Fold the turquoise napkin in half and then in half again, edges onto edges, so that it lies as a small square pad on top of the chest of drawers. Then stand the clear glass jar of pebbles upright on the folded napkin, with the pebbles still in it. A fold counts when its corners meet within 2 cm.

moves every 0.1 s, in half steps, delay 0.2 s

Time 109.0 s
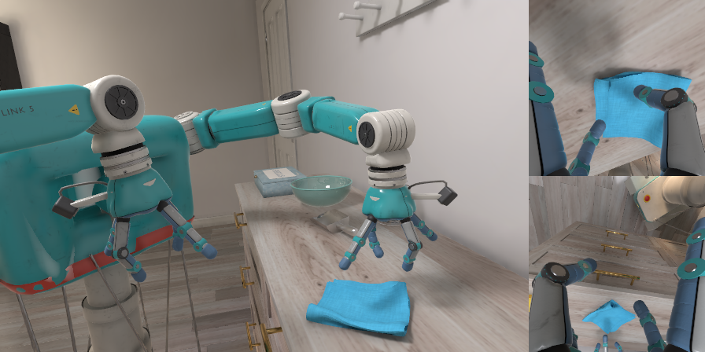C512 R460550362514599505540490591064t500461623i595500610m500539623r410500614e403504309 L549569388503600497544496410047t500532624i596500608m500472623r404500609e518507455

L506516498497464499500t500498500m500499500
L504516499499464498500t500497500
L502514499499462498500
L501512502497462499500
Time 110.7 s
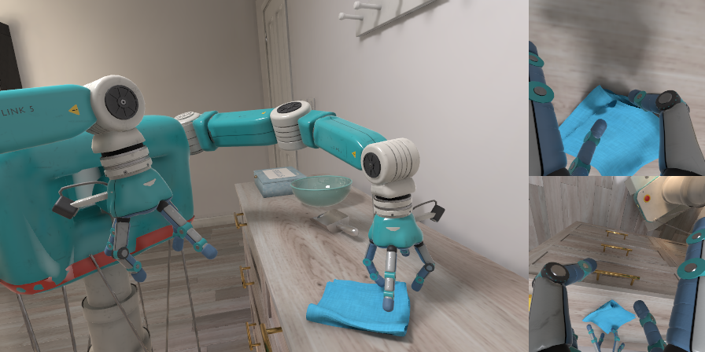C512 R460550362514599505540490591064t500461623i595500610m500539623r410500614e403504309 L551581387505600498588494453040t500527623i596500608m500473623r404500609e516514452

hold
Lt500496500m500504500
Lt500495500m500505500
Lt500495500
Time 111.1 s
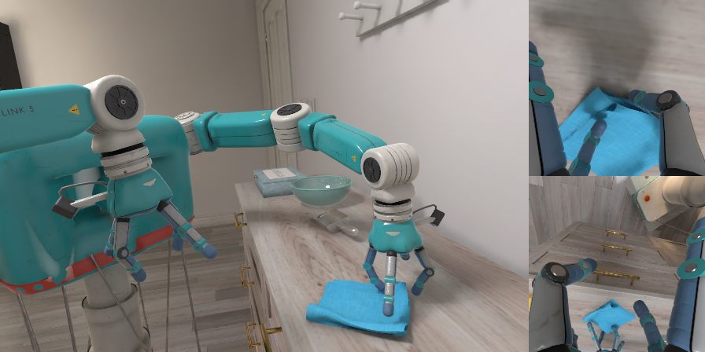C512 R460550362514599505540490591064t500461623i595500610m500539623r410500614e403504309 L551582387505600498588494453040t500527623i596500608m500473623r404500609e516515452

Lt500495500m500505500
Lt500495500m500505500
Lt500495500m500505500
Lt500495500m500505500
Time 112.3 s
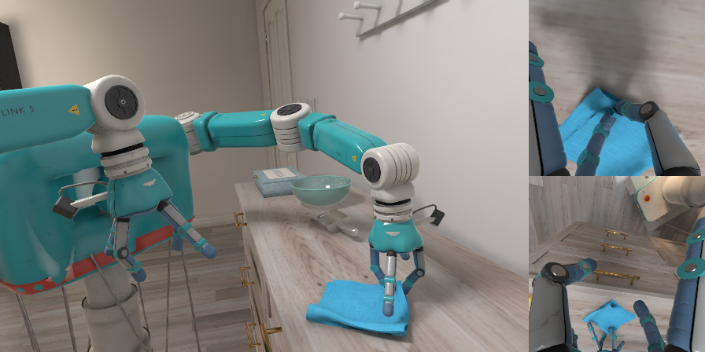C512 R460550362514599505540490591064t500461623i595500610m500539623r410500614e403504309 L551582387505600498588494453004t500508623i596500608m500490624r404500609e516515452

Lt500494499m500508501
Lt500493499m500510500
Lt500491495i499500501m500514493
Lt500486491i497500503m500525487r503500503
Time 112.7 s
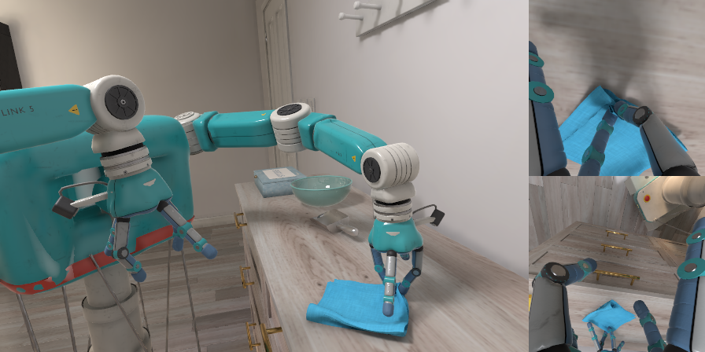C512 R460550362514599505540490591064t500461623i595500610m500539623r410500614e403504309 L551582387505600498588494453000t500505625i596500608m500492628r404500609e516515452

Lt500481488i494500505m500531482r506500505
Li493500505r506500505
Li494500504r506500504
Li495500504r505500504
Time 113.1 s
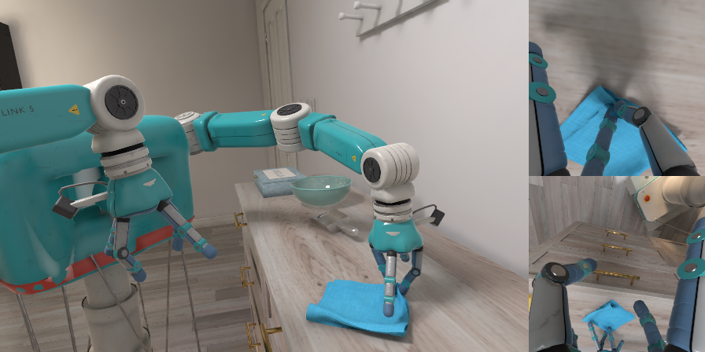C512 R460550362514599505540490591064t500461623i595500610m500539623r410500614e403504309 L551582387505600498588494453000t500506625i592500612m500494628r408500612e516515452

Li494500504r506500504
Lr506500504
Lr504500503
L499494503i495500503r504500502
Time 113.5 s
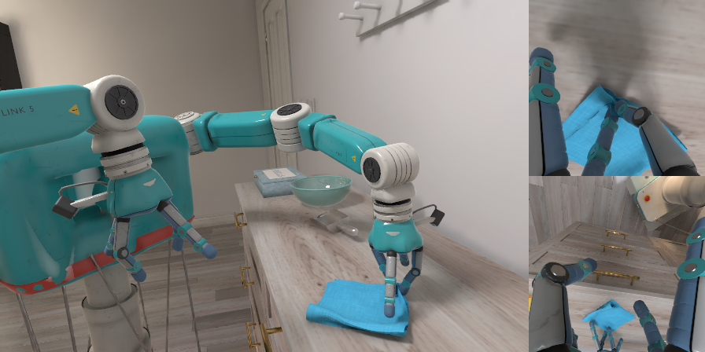C512 R460550362514599505540490591064t500461623i595500610m500539623r410500614e403504309 L551582387505600498588494453000t500506626i585500617m500494628r414500617e516515452

L501486504i495500503r502500501
L504482507
L510484511i498500501r502500501
L515490514
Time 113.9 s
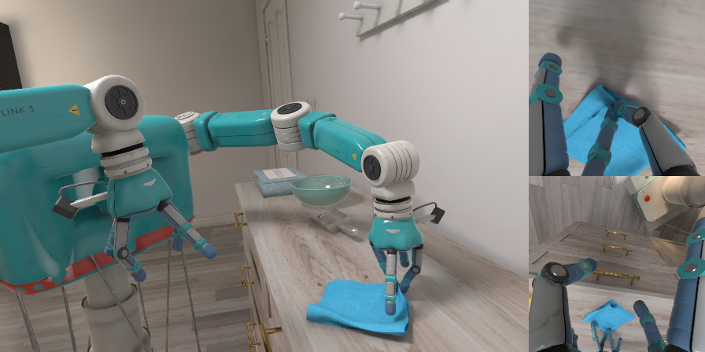C512 R460550362514599505540490591064t500461623i595500610m500539623r410500614e403504309 L552581387505600498588494453000t500506626i579500620m500494628r419500619e516514452

L517494513
L510496511i499500500r502500501
hold
Li499500500
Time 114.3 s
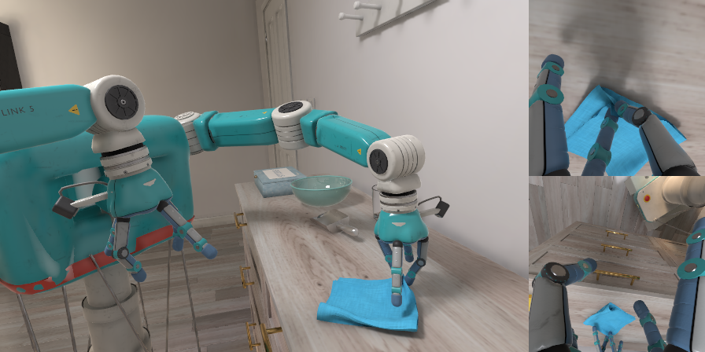C512 R460550362514599505540490591064t500461623i595500610m500539623r410500614e403504309 L555579390505600498588494453000t500506626i578500621m500494628r420500620e517514453

L500498500i498500501r501500500
hold
Lr502500501
Lr502500501
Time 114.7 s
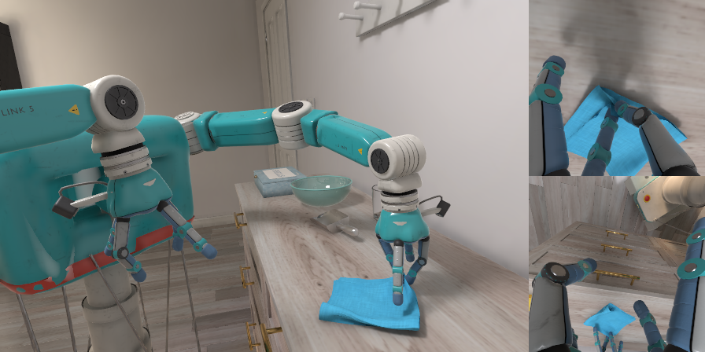C512 R460550362514599505540490591064t500461623i595500610m500539623r410500614e403504309 L556579390505600498588494453000t500506626i576500622m500494628r422500621e517514454

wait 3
Lt500488492i506500497m500520489r495500497
Lt500504496i514500492m500500495r488500493
Lt500517499i515500491m500486496r485500491
Lt500516498i511500493m500481496r486500491
Li510500493m500482498r490500492
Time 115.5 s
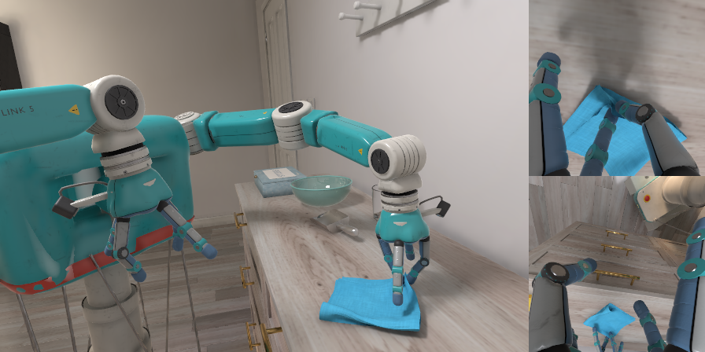C512 R460550362514599505540490591064t500461623i595500610m500539623r410500614e403504309 L556579390505600498588494453000t500508623i584500618m500495626r417500618e517514454

Lt500503499m500491499
Lm500497500
Li503500497m500500501r497500497
hold
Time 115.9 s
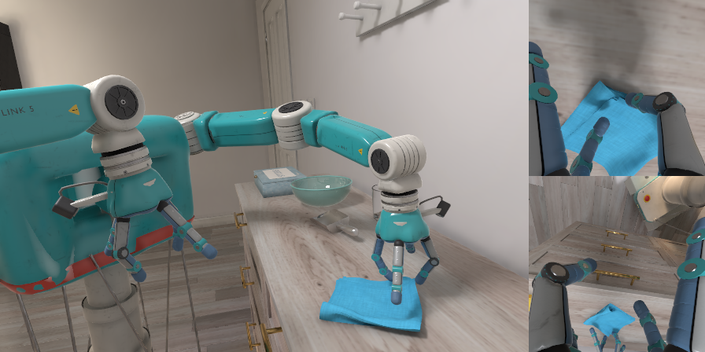C512 R460550362514599505540490591064t500461623i595500610m500539623r410500614e403504309 L556579390505600498588494453031t500522623i594500610m500478623r407500611e517514454

Lr497500497
Li503500497
Li502500498
hold
L504502501
L511506501
L508510499
L502510499
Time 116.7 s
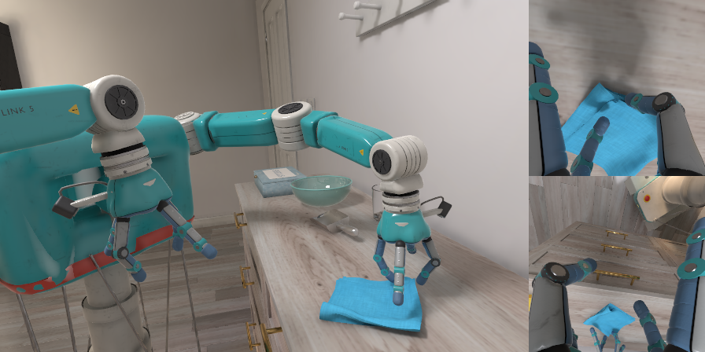C512 R460550362514599505540490591064t500461623i595500610m500539623r410500614e403504309 L556580390505600498588494453030t500522623i594500611m500478623r408500612e517514453

L498504501
hold
Li502500498
Lt500497501i503500498m500505500
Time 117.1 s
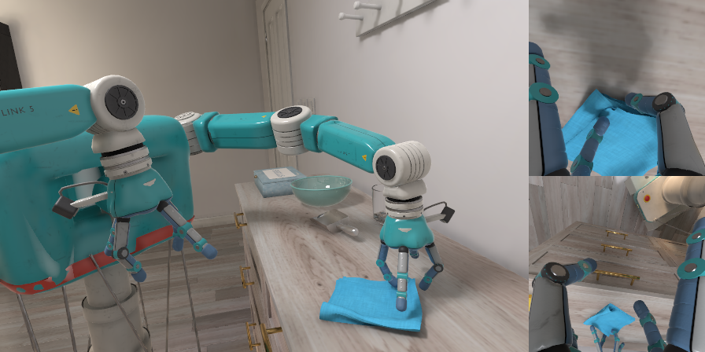C512 R460550362514599505540490591064t500461623i595500610m500539623r410500614e403504309 L557582390505600498588494453030t500522623i594500611m500478623r408500612e516516452

Lt500496501m500506500
Lt500495500m500506500
Lt500494500m500505500
Lt500497499m500504498
Lt500494498i498500502m500509496r498500498
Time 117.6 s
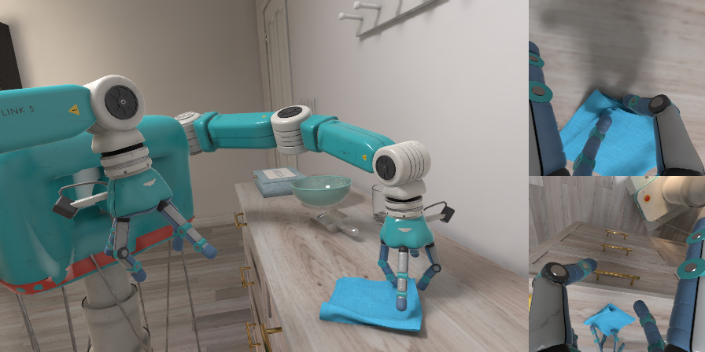C512 R460550362514599505540490591064t500461623i595500610m500539623r410500614e403504309 L557582390505600498588494453022t500518623i595500609m500483624r408500612e516516452

Lt500498499i501500500m500503499r496500497
Lt500496498i498500502m500506498r497500497
L498494501t500497501i501500499m500501502r496500496
Li501500499m500501502
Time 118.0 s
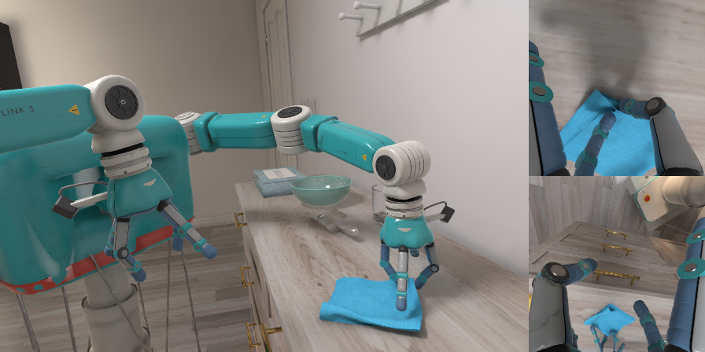C512 R460550362514599505540490591064t500461623i595500610m500539623r410500614e403504309 L557582390505600498588494453009t500512622i596500609m500490621r408500612e516516452

L498492501t500498502m500501502
Lt500496500m500504500
Lt500495500m500505500
Lt500495500m500506500
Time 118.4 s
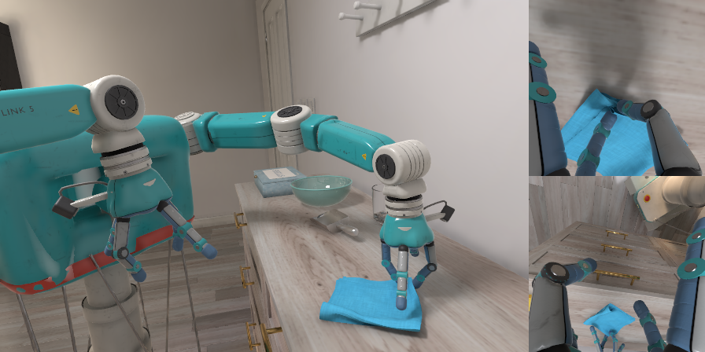C512 R460550362514599505540490591064t500461623i595500610m500539623r410500614e403504309 L557581390505600498588494453005t500510623i595500610m500491623r408500612e516516452

Lt500495500m500507502
Lt500493499m500509500
Lt500493498
Lt500493496i501500499m500514494r497500497
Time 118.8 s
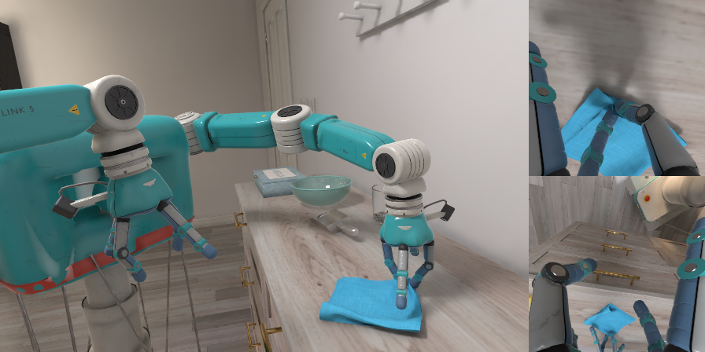C512 R460550362514599505540490591064t500461623i595500610m500539623r410500614e403504309 L557581390505600498588494453000t500507625i595500610m500493626r408500612e516516452

Lt500489493i498500501m500520490r499500499
Lt500486492i495500504m500524488r502500502
L499490503i494500505r504500503
L499482503i496500503r504500503
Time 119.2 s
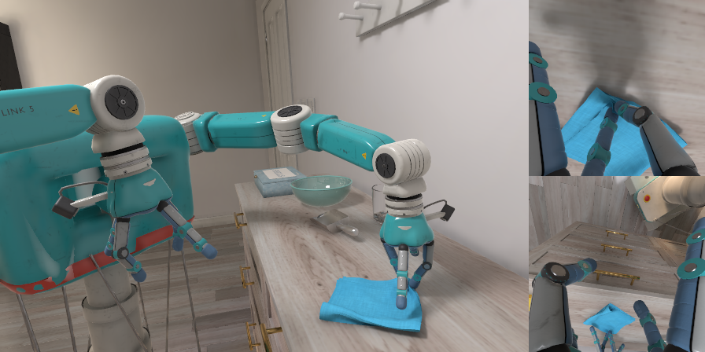C512 R460550362514599505540490591064t500461623i595500610m500539623r410500614e403504309 L557581390505600498588494453000t500506625i594500611m500494628r408500612e516516452

L501478502i497500502r504500503
L501478502r504500503
L499482504i497500502r502500502
L499486504i497500502
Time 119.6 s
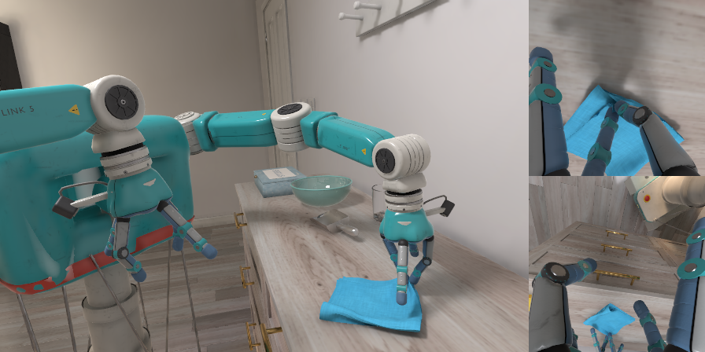C512 R460550362514599505540490591064t500461623i595500610m500539623r410500614e403504309 L557579390505600498588494453000t500506625i587500616m500494628r413500616e516514452

Li497500502
hold
L498496501
Lr499500499
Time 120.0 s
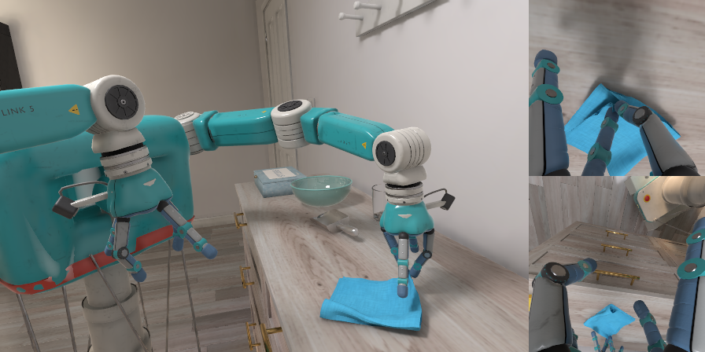C512 R460550362514599505540490591064t500461623i595500610m500539623r410500614e403504309 L558576390505600498588494453000t500506625i583500618m500494628r416500618e517513453

L499496503
L502498506
L503498509
L504498513
L504498513
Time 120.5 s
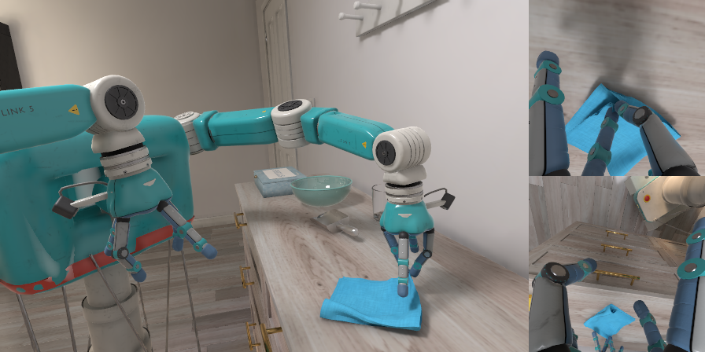C512 R460550362514599505540490591064t500461623i595500610m500539623r410500614e403504309 L558576391505600498588494453000t500506625i583500619m500494628r419500620e517513453

L504500511
L501500510
hold
L499498503
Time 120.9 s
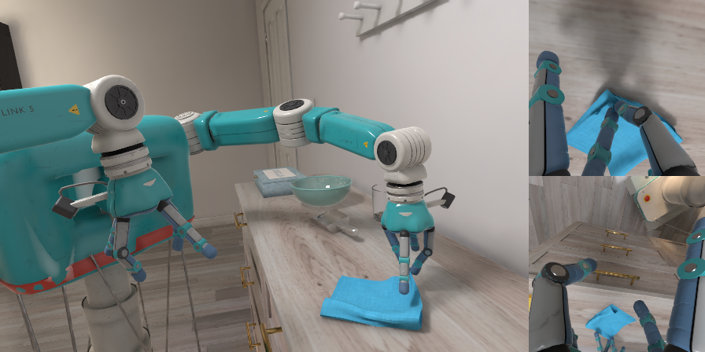C512 R460550362514599505540490591064t500461623i595500610m500539623r410500614e403504309 L559577393505600498588494453000t500506625i583500619m500494628r420500620e518513455

hold
hold
L499504503
L499512503
L498514501
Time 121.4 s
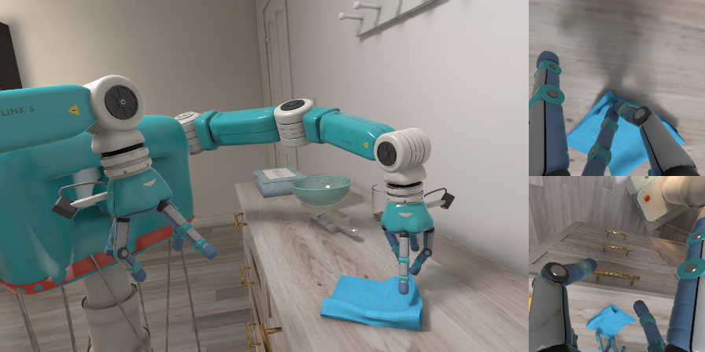C512 R460550362514599505540490591064t500461623i595500610m500539623r410500614e403504309 L559577394505600498588494453000t500506625i583500619m500494628r420500620e519513456

L500512500t500486492
L500510500t500492494i504500497m500514492r494500496
L498506501t500495496i507500495m500508494r489500492
Lt500507498i512500491m500493496r484500488
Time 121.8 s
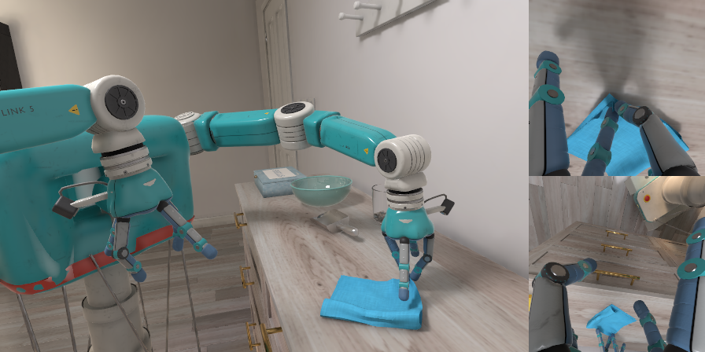C512 R460550362514599505540490591064t500461623i595500610m500539623r410500614e403504309 L559580394505600498588494453000t500506625i583500619m500494628r420500620e518515456

Lt500515498i511500491m500485495
Lt500517499m500483495
Lt500509500m500488499r497500497
Lt500502501m500495501r499500499
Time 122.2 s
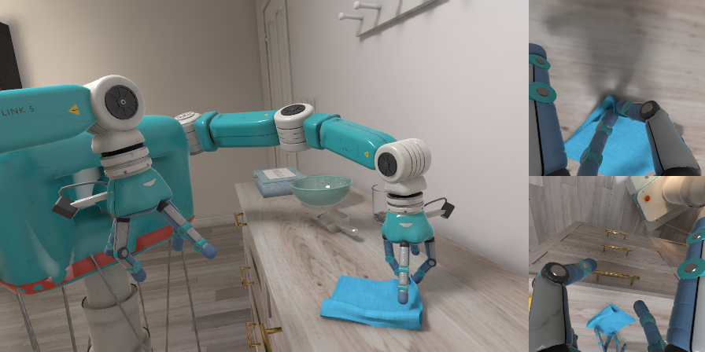C512 R460550362514599505540490591064t500461623i595500610m500539623r410500614e403504309 L559582394505600498588494453008t500512623i593500612m500491624r408500612e518515456

Lt500498500m500500501
Lt500498500m500501501r499500499
Lt500504500m500497500
L498486501t500504500m500496500
L498472501t500504500m500496500
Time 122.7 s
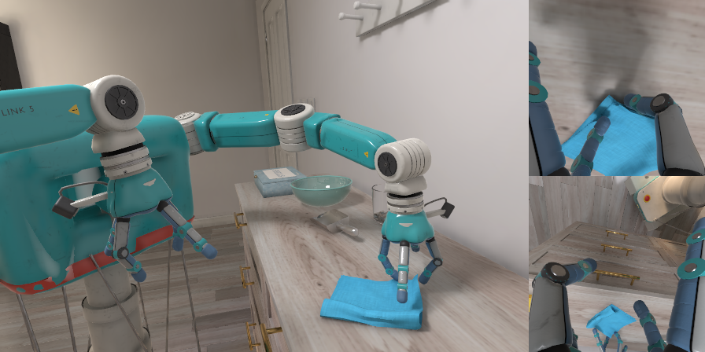C512 R460550362514599505540490591064t500461623i595500610m500539623r410500614e403504309 L559581394505600498588494453027t500520623i596500608m500480623r404500609e518515456

L498462501t500504500m500496500
L498462501t500503500m500497500
L500474500
hold
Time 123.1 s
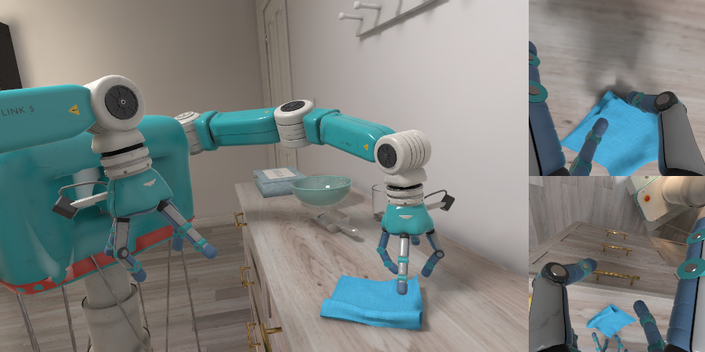C512 R460550362514599505540490591064t500461623i595500610m500539623r410500614e403504309 L559577394506600498588494453036t500525623i596500608m500476623r404500608e518513456

L499496503
hold
hold
L500486513500514500500t500504500m500495500
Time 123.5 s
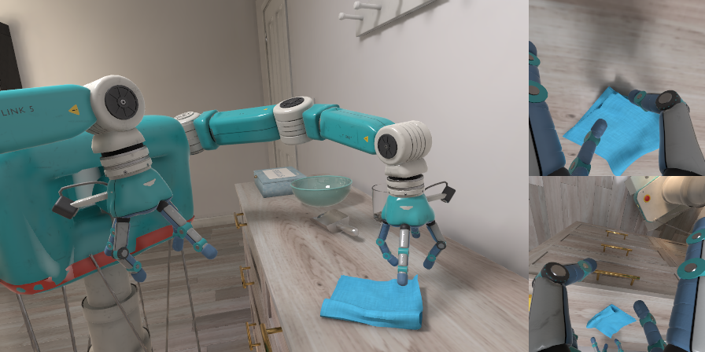C512 R460550362514599505540490591064t500461623i595500610m500539623r410500614e403504309 L559574394505600498588494453040t500527623i596500608m500474623r404500608e518511456

L503474528502530499500t500513500m500487500
L505460545504536499500t500520500m500479500
L505450558504536499500t500524500m500475500
L507448565503536501500t500526500m500473500
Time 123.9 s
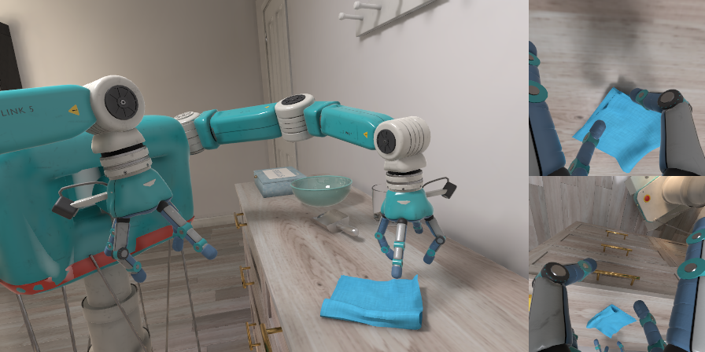C512 R460550362514599505540489591064t500461623i595500610m500539623r410500614e403504309 L560572397506600498582494444049t500532623i596500608m500469623r404500608e520509460

L509452569503536501500t500524500m500473499
L510456568504536501500t500515500m500481499
L510458568504536499500t500508499
L511462570504536499500t500504500
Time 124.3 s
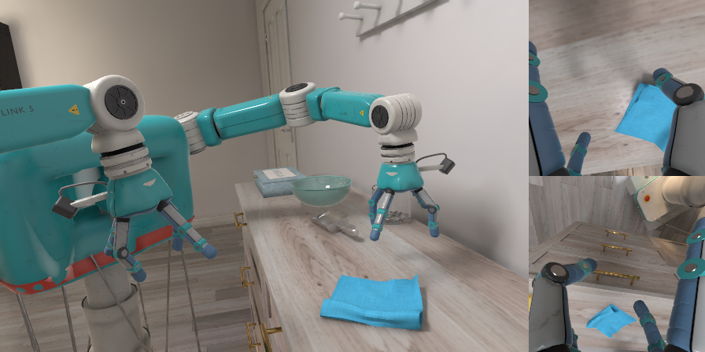C512 R460550362514599505540489591064t500461623i595500610m500539623r410500614e403504309 L562562410506600499564495423113t500564624i596500608m500437624r404500608e523502474

L512464574504536501500e497474560
L515468575504536501500t500501500
L515472575503536501500
L514478578503536501500
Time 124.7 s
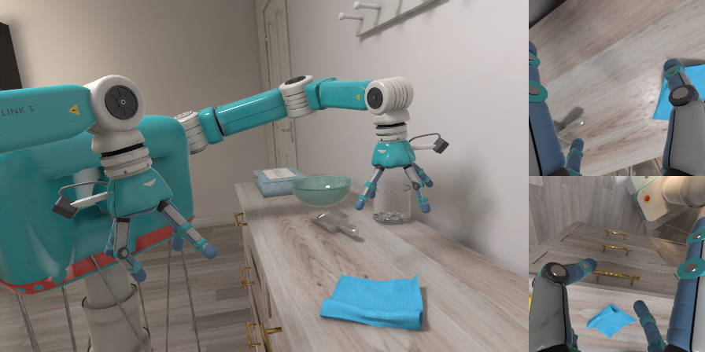C512 R460550362514599505540490591064t500461623i595500610m500539623r410500614e403505309 L565554426506600500540498408126t500573623i596500608m500427623r404500608e524496488

L516482579504536499500
L518484578504536499500
L516488579504536499500
L517490581504536501500
